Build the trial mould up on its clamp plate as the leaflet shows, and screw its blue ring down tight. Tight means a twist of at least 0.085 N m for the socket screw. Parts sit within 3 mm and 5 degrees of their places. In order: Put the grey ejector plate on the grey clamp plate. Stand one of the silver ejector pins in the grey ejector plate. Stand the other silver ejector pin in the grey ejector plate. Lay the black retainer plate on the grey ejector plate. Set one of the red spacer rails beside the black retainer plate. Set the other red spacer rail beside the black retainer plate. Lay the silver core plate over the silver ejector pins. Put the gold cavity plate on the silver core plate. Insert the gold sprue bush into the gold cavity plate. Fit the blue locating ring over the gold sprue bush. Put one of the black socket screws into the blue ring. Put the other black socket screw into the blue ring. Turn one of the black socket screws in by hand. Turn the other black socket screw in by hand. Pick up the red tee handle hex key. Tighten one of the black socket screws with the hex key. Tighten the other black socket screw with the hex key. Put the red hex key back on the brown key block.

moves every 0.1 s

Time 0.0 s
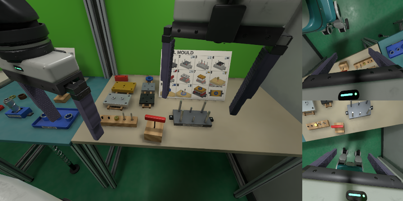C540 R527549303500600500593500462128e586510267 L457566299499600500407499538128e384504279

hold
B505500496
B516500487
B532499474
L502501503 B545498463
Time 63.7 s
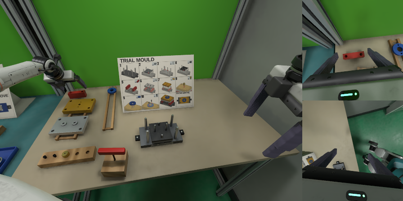C540 R578580305499600500478500402128e619521243 L380617415490582556598500518121e389548303

L501518501
L500521500
L500517501
L500513501
L499508500
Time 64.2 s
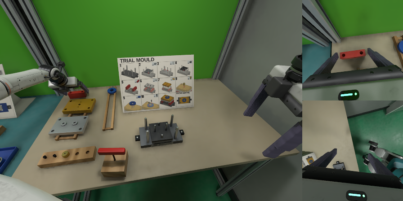C540 R578580305499600500478500402128e619521243 L380626415490582556598500518121e391551305

L500505500
hold
hold
L500500500500500500460
L500500500500500500460
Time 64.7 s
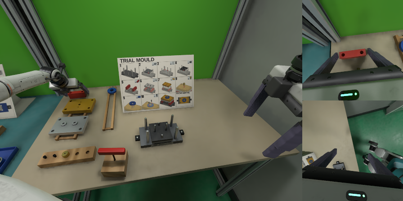C540 R578580305499600500478500402128e619521243 L380627415490582556598500518120e391552305

L500500500500500500460
L500500500500500500460
L500500500500500500490
L500500500500500500490
L500500500500500500490
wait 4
L501492499
L503483498500501500500
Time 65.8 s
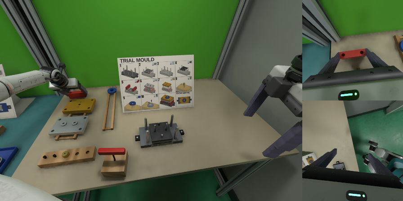C540 R578580305500600500478500402128e619521242 L380627415490583555598500518100e391551304

L511470495501505500500
L522462486501509500500
L534464479501512500500
L542472474500515499500
L546481472500517499500
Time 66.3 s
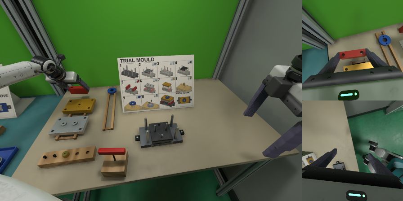C540 R578580305500600500478500402128e619521243 L394612406500583556600500500100e382546295

L547485471500518499500
L548487470500518500500
L547487470501518500500
L547487471501518499500
L547487471500518499500
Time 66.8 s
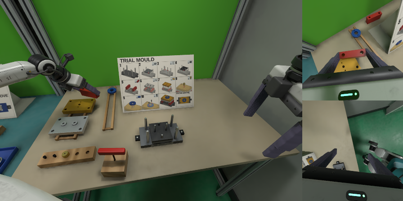C540 R578580305499600500478500402128e619521243 L419606391518582554595500468100e376544286

L548486470500519499500
L547485469500519499500
L546486468500518499500
L546487468501518500500
L546488468501518500500
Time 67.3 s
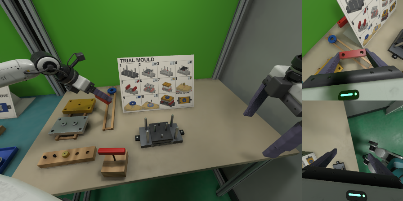C540 R578580305500600500478500402128e619521243 L444600374535583544578500438100e375544284

L547489468500518499500
L546488469500518499500
L545488470500518499500
L545488469500518499500
Re500500499 L545488467500518500500e510496517
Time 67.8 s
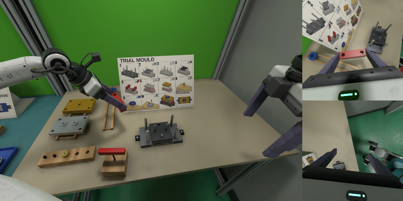C540 R578580305500600500478500402128e619521243 L469595357548583530553500415100e378544290

L544488467500518500500
L542488469500518499500
L542495470500517499500
L540500473501516499500
L532506478500513499500
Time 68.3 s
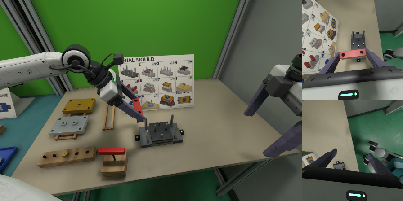C540 R578579305500600500478500402128e619520243 L493592341555583513523500403100e387543301

L521511485500509499500
L511512492500504500500
L505510497500502500500
L501507499
L499504500e499498499
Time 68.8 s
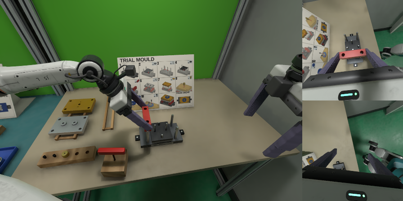C540 R578579305500600500478500402128e619520243 L499599336556583507514499401100e391545305

L499500500
hold
hold
hold
L501502499
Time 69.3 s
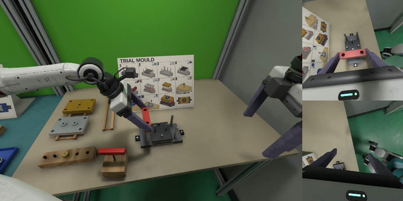C540 R578580305499600500478500402128e619521243 L499600337556583508514500401100e391545305

L501506498500499499500
L501508498
L500508500
L499511500
L500515501
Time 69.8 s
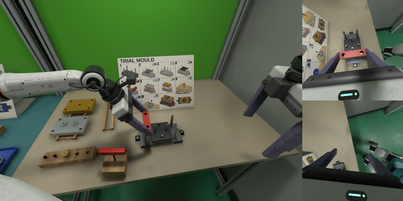C540 R578580305500600500478500402128e619521243 L499607336556582508515499401100e391546305

L500519500
L500521501
L501522501
L501521500
L501517500
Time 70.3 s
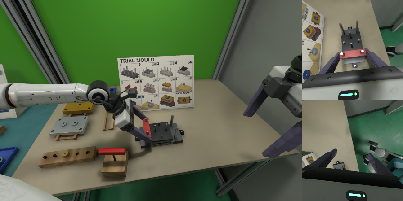C540 R578580305500600500478500402128e619521243 L499619336556582508515499401100e391550305

L501513500
L501507500
L501504500
hold
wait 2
L500498500500500500500
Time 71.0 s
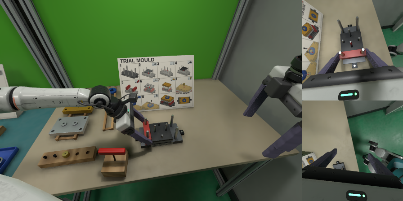C540 R578580305500600500478500402128e619521243 L499622336557582508514500401100e392552305

hold
hold
hold
L500498500
hold
hold
hold
L500500500500500500514
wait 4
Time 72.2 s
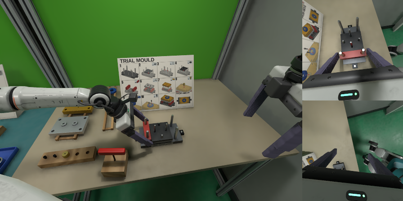C540 R578580305499600500478500402128e619521243 L499622336557582508514500401114e392552305

hold
L499499499
L500493499
L501482500
L501466500
L500454500499500501494
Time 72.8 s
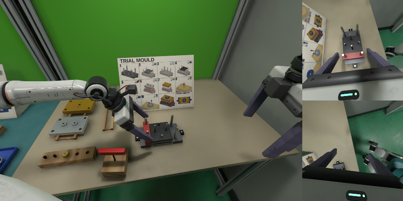C540 R578580305499600500478500402128e619521243 L500611336556582508515500401114e391549305

L495452499499500504500
L488457498499500508481
L480470497498500513500
L474483496497500517487
L472492495496500519500
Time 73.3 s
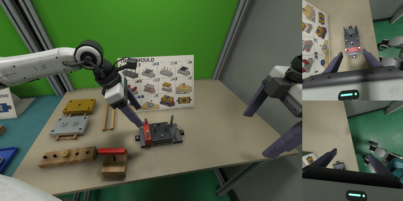C540 R578580305500600500478500402128e619521243 L490594335538592505515500401082e393542307

L471497495497500519488e514487510
L471503495497500520500e513488510
L472507496497500519491
L476514497497500516500
L481518497498500513500
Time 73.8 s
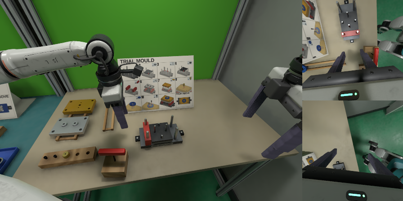C540 R578581305500600500478500402128e619521243 L475599332506600500515499401061e399539312

L488518498499500508500
L495515499500500504500
L498511500
L500507501
hold
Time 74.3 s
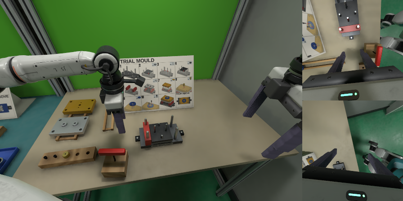C540 R578581305499600500478500402128e619521243 L473605332500600500515500401061e400540313

hold
hold
B505500501
B517500505
B532500510
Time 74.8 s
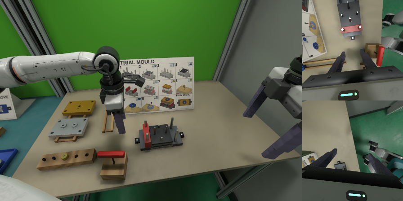C540 R578581306500600501478501402128e619521241 L473605333501600500515500401061e400541313

B545501514
B553501516
B554501516
B548500514
B537500511
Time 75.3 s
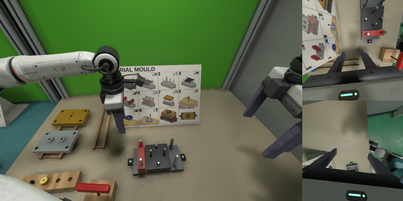C540 R578581305499600500478500402128e618521240 L473605332500600499515499401061e400540311

B522500507
hold
hold
hold
hold
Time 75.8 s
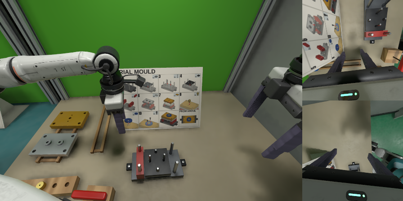C540 R578581305500600500478500402128e619521243 L473605332501600500515500401061e401541313

hold
hold
hold
L499491500
L496482502
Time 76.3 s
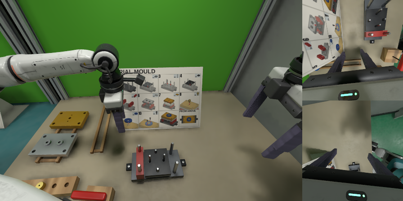C540 R578581305499600500478500402128e619521243 L473602332501600500515500401061e400540313

L487477508500499498500
L477478516500499497500
L466487525501499495500
L461497533501498493500
L464504540502497491500
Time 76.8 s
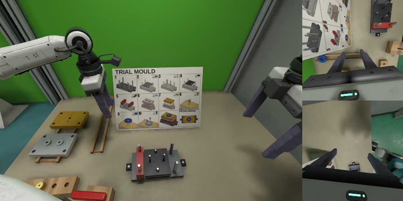C540 R578581305499600500478500402128e619521243 L457595345510599501518499402061e390540304

L471507544502497490500
L479510548503497488500
L484511551504496486500
L489512552505495486500
L494513553505495485500
